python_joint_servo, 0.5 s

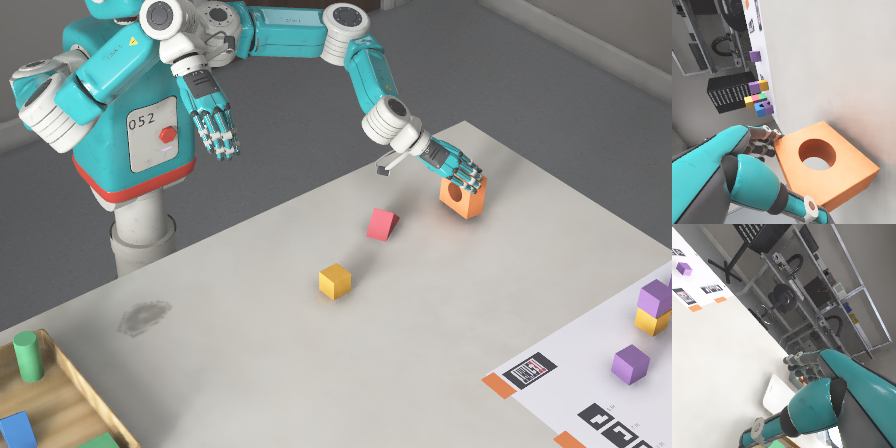R joints 115 22 -60 76 60 -106 52, 417 -80 349, 14 2 -99, 98 -14 13, 63, tips 10 -8 81, 14 69 82, 3 70 83, -8 70 80, -19 69 68. L joints 71 73 -83 97 23 -64 32, 391 385 69, 2 69 -72, -100 0 -2, 63, tips 10 9 81, 14 -67 82, 3 -68 82, -8 -64 81, -19 -61 71. Torso joints 404. Camera 1430 -701 1143, -61 49 -62, 62 79 1
right.servo_j([1.999, 0.375, -1.048, 1.333, 1.048, -1.849, 0.906])
right.gripper.move(0.063)
right.move_thumb(0.010, -0.008, 0.081)
right.move_index(0.014, 0.069, 0.082)
right.move_middle(0.003, 0.070, 0.083)
right.move_ring(-0.008, 0.070, 0.080)
right.move_little(-0.019, 0.069, 0.068)
left.servo_j([1.248, 1.271, -1.452, 1.699, 0.405, -1.111, 0.553])
left.gripper.move(0.063)
left.move_thumb(0.010, 0.009, 0.081)
left.move_index(0.014, -0.067, 0.082)
left.move_middle(0.003, -0.068, 0.082)
left.move_ring(-0.008, -0.064, 0.081)
left.move_little(-0.019, -0.061, 0.071)
torso.move(0.404)

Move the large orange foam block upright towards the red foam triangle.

left.servo_j([1.227, 1.264, -1.459, 1.683, 0.385, -1.093, 0.576])
left.gripper.move(0.052)
left.move_thumb(0.010, -0.015, 0.084)
left.move_index(0.013, -0.055, 0.083)
left.move_middle(0.003, -0.058, 0.082)
left.move_ring(-0.009, -0.062, 0.081)
left.move_little(-0.019, -0.061, 0.072)
